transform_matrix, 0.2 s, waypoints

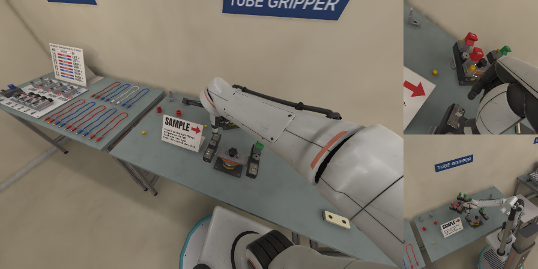R 457 280 175, 0 0 -100, 100 -2 0, 25, tips 21 33 176, 21 99 178, 9 61 105, -14 57 94, -30 56 85. Base. Camera 12 186 643, 61 24 -76, 38 -93 0
matrix: 0.020 1.000 -0.002 0.457 1.000 -0.020 -0.003 0.280 -0.003 -0.002 -1.000 0.175; gripper: 0.025; thumb: 0.021 0.033 0.176; index: 0.021 0.099 0.178; middle: 0.009 0.061 0.105; ring: -0.014 0.057 0.094; little: -0.030 0.056 0.085
base: 0.000 0.000 0.000

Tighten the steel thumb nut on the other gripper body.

matrix: 0.015 1.000 -0.005 0.455 1.000 -0.015 0.003 0.279 0.003 -0.005 -1.000 0.156; gripper: 0.020; thumb: 0.021 0.037 0.176; index: 0.021 0.094 0.177; ring: -0.014 0.057 0.093; little: -0.030 0.056 0.084
